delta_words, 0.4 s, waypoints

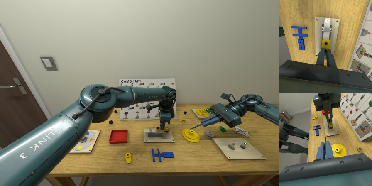R 325 348 343, -82 58 -2, -2 1 100, 4. L 129 409 381, 0 100 0, 15 0 99, 9. Base. Camera 1312, 0 46 89, 100 0 0

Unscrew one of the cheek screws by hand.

R right 0 close 4 L right 0 ccw 9 close 3 B500500500
